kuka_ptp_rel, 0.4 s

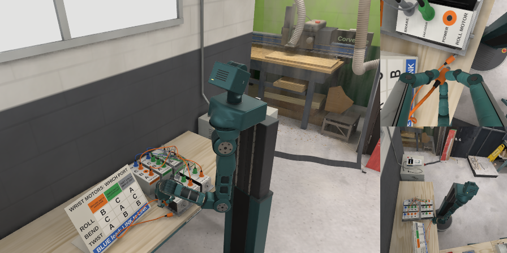R joints 38 -6 123 -47 -87 -137, 235 -278 132, -15 -24 -96, 7 96 -25, 16, tips 0 -19 151, 11 6 150, -16 9 151. Torso joints 773. Base. Camera 852 757 1252, -54 -69 -48, -78 62 -2

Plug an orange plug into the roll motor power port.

PTP_REL {A1 6.30, A2 -5.41, A3 7.86, A4 1.20, A5 4.75, A6 5.77}
GRIP(0.8)
